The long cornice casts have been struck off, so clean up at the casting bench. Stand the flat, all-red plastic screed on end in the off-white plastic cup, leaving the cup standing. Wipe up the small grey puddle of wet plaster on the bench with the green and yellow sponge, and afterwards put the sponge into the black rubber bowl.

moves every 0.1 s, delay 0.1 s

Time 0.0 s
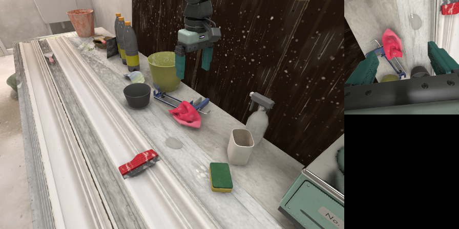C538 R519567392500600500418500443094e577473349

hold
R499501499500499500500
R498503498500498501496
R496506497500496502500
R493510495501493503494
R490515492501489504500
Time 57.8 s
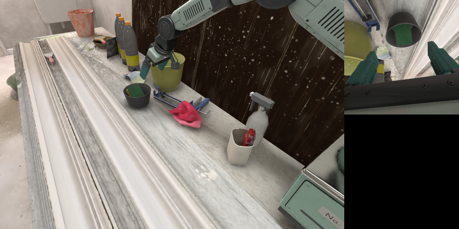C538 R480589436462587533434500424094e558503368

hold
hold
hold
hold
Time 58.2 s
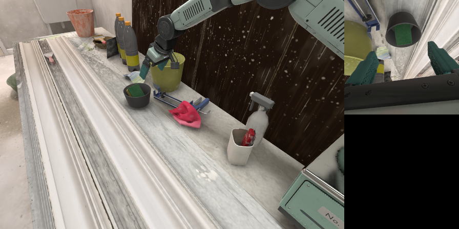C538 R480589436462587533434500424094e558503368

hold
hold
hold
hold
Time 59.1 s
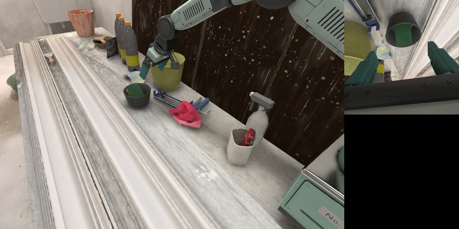C538 R480589436462587533434500424094e558503368

done
